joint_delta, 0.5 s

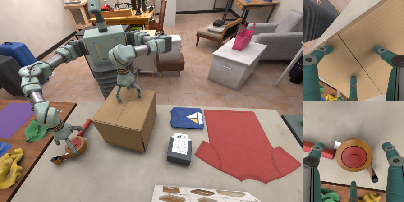R joints 95 33 -113 63 -103 88 -140, 616 -298 882, 0 -1 -100, 78 -62 0, 142, tips 0 -82 147, 71 41 147, -71 41 147. L joints 102 22 -87 90 -119 119 86, 513 75 1047, 0 -1 -100, 54 84 -1, 111, tips 0 63 147, 55 -32 147, -54 -32 147. Torso joints 351. Base. Camera 1108 90 1561, -69 13 -71, 25 96 -7

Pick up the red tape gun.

R482495504484501488515500t500500500i500500500m500500500 L494500496501497497502485t500498500i497502501m501501500 B500500500
